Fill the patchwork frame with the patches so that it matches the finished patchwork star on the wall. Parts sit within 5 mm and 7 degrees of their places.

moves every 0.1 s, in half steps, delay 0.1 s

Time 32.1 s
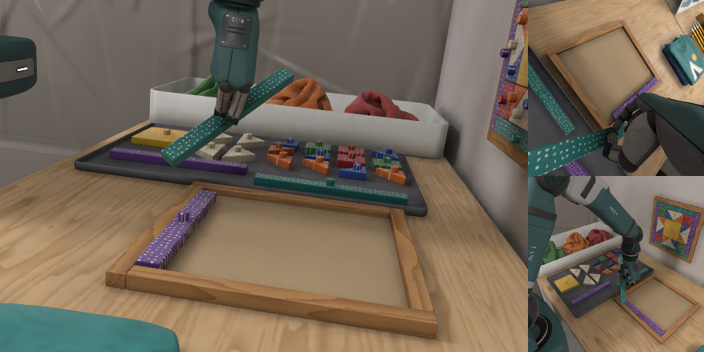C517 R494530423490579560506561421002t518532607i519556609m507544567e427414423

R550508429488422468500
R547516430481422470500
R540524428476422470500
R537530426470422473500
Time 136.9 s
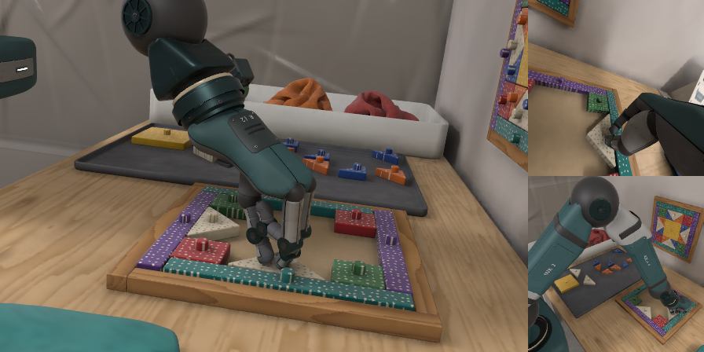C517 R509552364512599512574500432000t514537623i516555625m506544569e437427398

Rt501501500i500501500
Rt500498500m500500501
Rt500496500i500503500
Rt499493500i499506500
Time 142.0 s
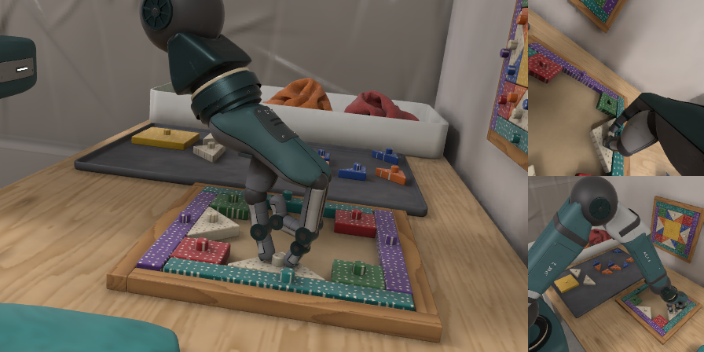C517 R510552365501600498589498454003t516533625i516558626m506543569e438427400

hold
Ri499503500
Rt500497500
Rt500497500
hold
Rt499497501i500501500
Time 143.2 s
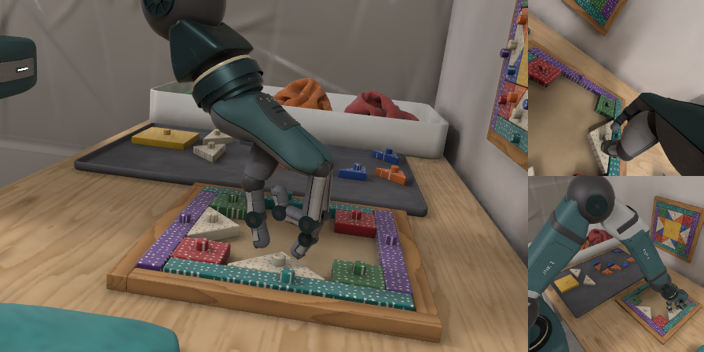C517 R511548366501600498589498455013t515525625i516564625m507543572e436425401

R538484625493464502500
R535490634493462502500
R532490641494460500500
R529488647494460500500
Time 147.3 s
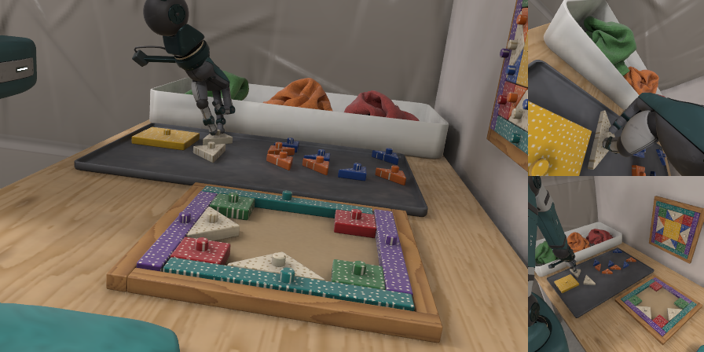C517 R484552505523596486552500586003t515532625i516556627m507543574e428422460

R501472499
R503464500m500500497
R500474500t500506499m500500497
hold
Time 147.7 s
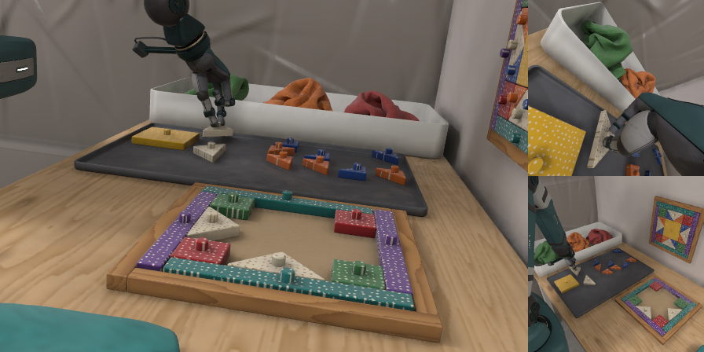C517 R484547505523596486552500586002t515533625i516557626m507544571e425420458

hold
hold
R509480490500504500500
R521462476501512501500
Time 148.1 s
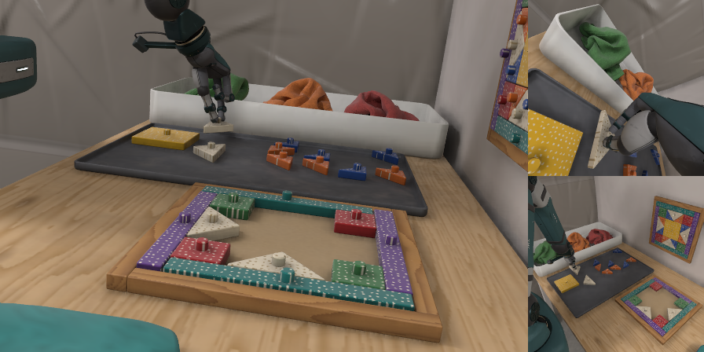C517 R483546505523596486552500586002t515533625i516557626m507544568e424419457

R547462442507528504500
R567478410510542507500
R578484390512550508500
R576482383513552509500
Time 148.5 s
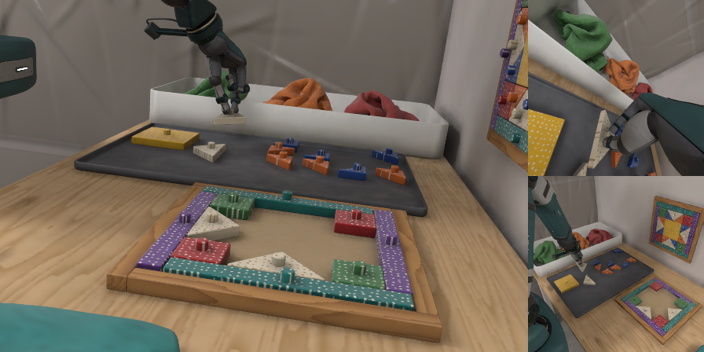C517 R492540495518597487566498575002t515533625i516557626m507544568e424416450

R567482375513552506500
R561486366513552506500
R556492360513552504500
R552494356513552504500
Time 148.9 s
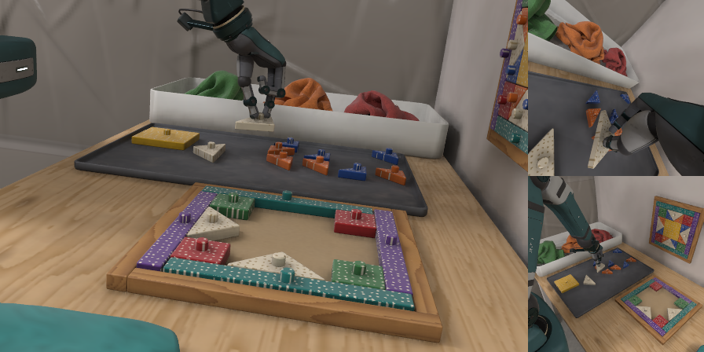C517 R505537472508599492589497546002t515533625i516557626m507544568e426415441

R541500356513552504500
R529502357514552502500
R519502353514552502500
R511500351513552501500
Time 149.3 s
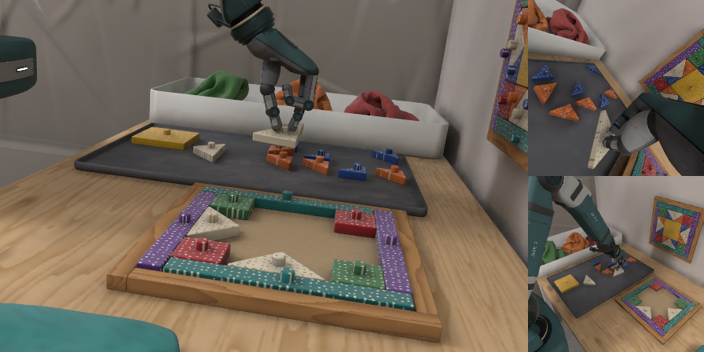C517 R514536445503600500599497511002t515533625i516557626m507544568e429416432

R504504353514552499500
R498510353514552499500
R488512352513550498500
R481512354513550498500
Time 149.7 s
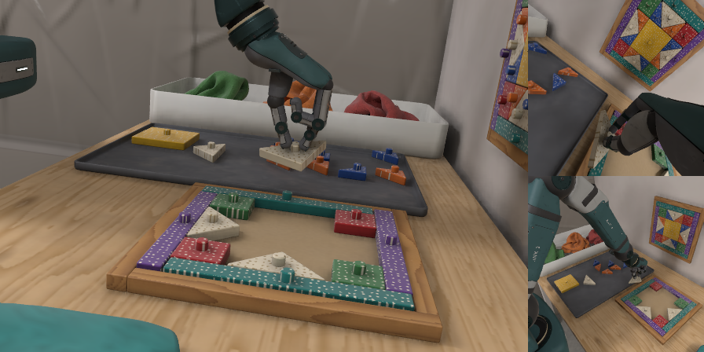C517 R516537417505599510597498474002t515533625i516557626m507544568e430416422

R476522374511542497500
R478534399507534498500
R485548438504518498500
R494552473
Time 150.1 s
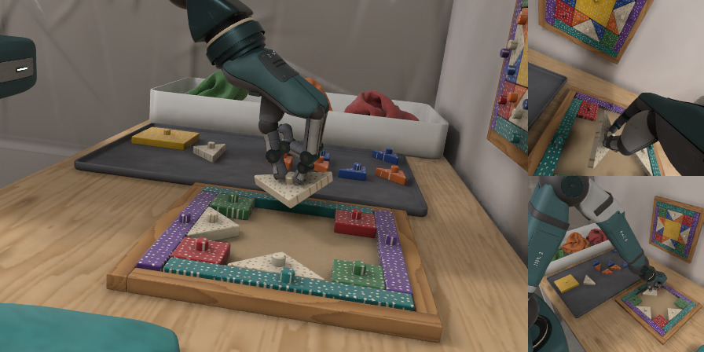C517 R513541393510598516585500447002t515533625i516557626m507544568e432419412

R501542499
R505528507500498500500
R506520511500496500500
R508516515499496499500
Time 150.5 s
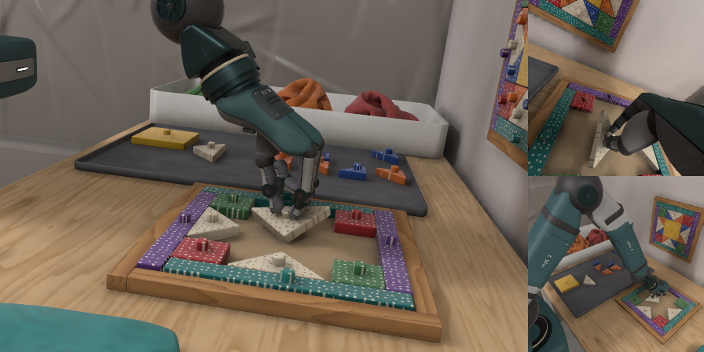C517 R513550391511598517583500444002t515533625i516557626m507544568e438423410

R508512521500494500500
R508506526500494500500
R505500521500496500500
hold
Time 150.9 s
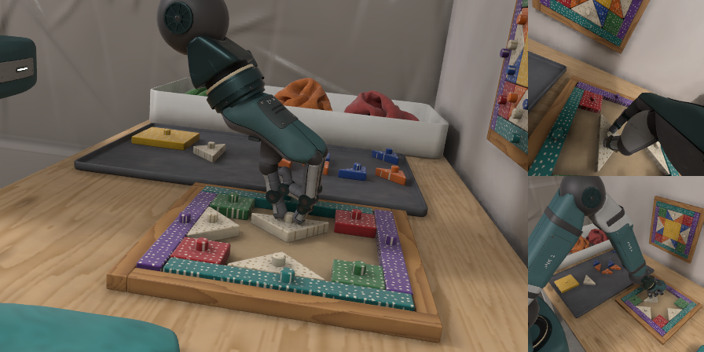C517 R514552394510598517585500448001t514533625i516557626m507544568e440425411

R500500503
hold
R500500503501502499500
R499500501507510495500
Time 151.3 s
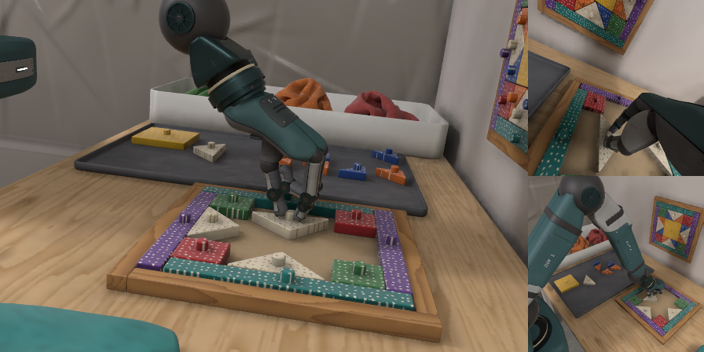C517 R514552396510598517586500448001t514533625i516557626m507544568e440425411

R497500503514520491500
R499500513516522488500
R503500524515516489500
R506500535508504494500
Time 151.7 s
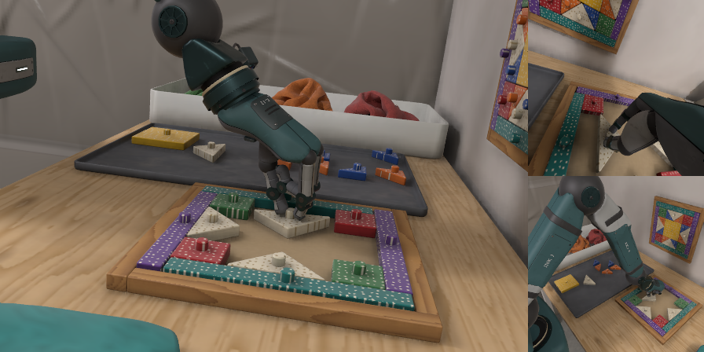C517 R514551397518596523579500439001t514533625i516557626m507544568e440425411

R509502541503494497500
R509504538500492500500
R504504528500494500500
R501504517t503506498
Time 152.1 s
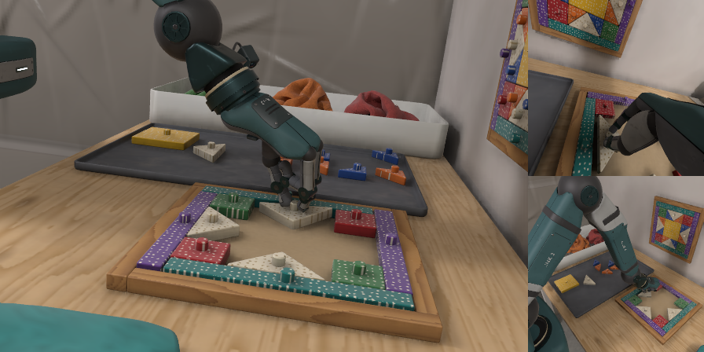C517 R516552404520594526580500440001t514533625i516557626m507544568e441425414

hold
hold
R501502501
Rt501504499i501496498
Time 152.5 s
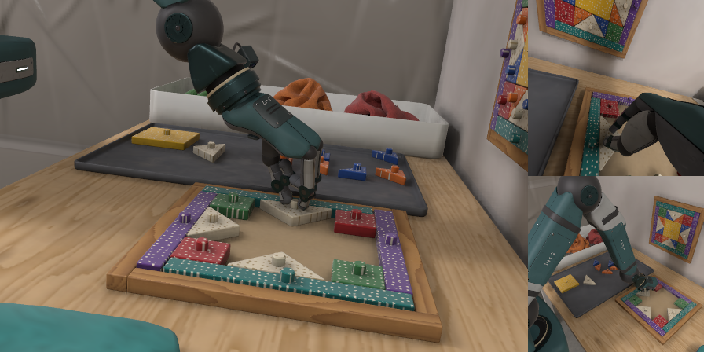C517 R516552406520594527581500441001t515534624i516557626m507544568e441425415

Rt500501500i500499500
Rt500499500i500501500
Rt500496500i499503500
Rt500494500i499505500
Rt500494500i499507499m500500502
